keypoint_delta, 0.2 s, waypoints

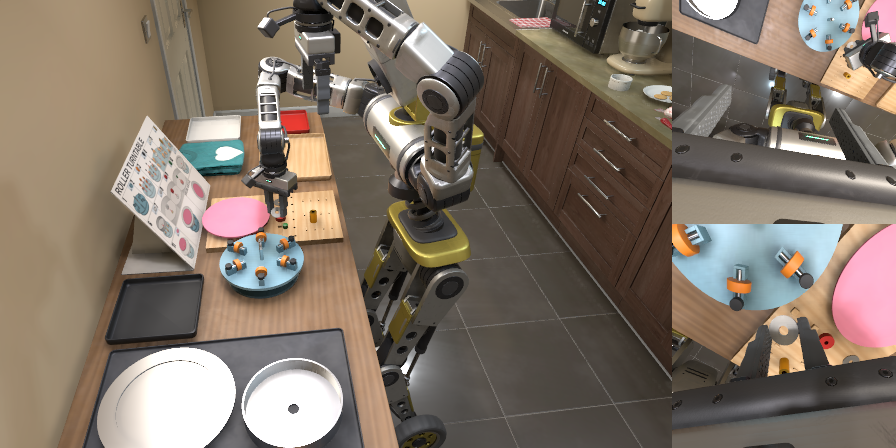R -158 788 1103, 0 100 0, -88 0 47, 30. L -39 373 895, 0 100 0, -27 0 96, 110. Base. Camera 921, 0 60 80, 100 0 0

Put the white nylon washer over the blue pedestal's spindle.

R498495495492499488503500489 L500500500 B500500500
